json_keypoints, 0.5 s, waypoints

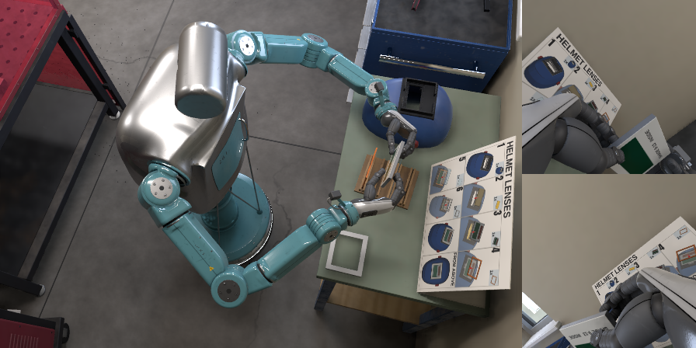R 602 34 1137, 3 100 -8, 100 -3 -2, 22, tips 14 28 125, 21 65 126, 4 66 126. L 602 136 1087, 1 -99 12, -100 -1 2, 2, tips 15 -38 124, 20 -55 125, 5 -55 125. Base. Camera 540 -511 2244, -21 35 -91, 92 39 -6
{"right": {"points": [598.5, -85.4, 1145.8, 580.7, 34.8, 1136.9, 623.1, 33.5, 1136.2], "thumb": [14.5, 28.1, 125.0], "index": [21.1, 65.5, 125.6], "middle": [4.2, 65.6, 125.6]}, "left": {"points": [600.4, 255.0, 1072.3, 590.6, 135.8, 1087.2, 612.9, 136.0, 1086.7], "thumb": [15.5, -37.7, 124.2], "index": [20.4, -55.2, 124.8], "middle": [4.9, -54.7, 124.6]}, "base": [0.0, 0.0, 0.000]}

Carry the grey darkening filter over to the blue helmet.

{"right": {"points": [596.6, -120.3, 1148.4, 560.4, 0.3, 1137.1, 639.8, -2.1, 1136.2], "thumb": [15.1, 9.7, 125.0], "index": [21.1, 84.1, 125.6], "middle": [4.1, 84.3, 125.6]}, "left": {"points": [599.2, 269.6, 1071.0, 590.5, 150.4, 1086.1, 610.5, 150.6, 1085.6], "thumb": [20.5, -75.7, 103.2], "index": [19.1, -31.5, 111.9], "middle": [5.0, -38.2, 115.1]}}
